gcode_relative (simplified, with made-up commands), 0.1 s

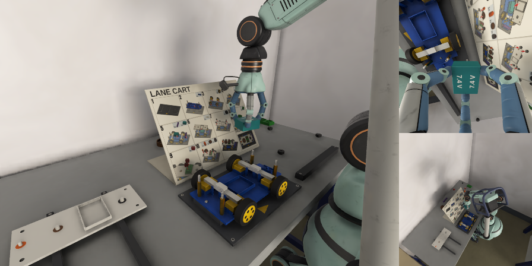R 272 39 169, 0 -1 -100, 66 -75 1, 55, tips 0 -34 147, 31 18 148, -33 19 146. Base. Camera -90 543 360, 71 -60 -37, -64 -77 0

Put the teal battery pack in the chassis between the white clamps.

G91 G1 X-13.2 Y22.0 Z-10.2 A0.1 B-0.1 C2.1 S40.6
